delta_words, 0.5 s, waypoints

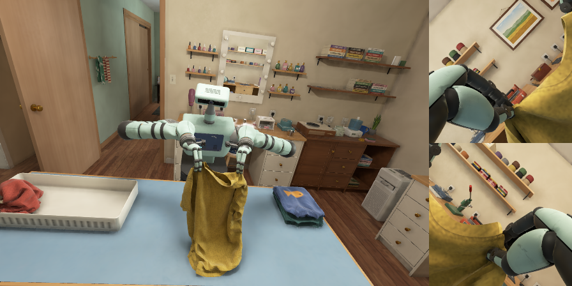R -19 368 585, 21 75 -62, 24 -66 -71, 0, tips 16 39 102, 18 50 106, 5 46 104. L 132 367 597, -10 75 -65, 12 66 74, 0, tips 16 -39 103, 18 -45 105, 6 -40 103. Base. Camera 1514, 5 41 91, 99 -11 0

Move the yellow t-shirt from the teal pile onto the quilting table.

R left 8 down 104 away 111 tipaway 9 tipleft 3t503531478i498470483m499489494 L left 8 down 105 away 111 tipaway 9 tipright 1t503468478i498525485m498508495
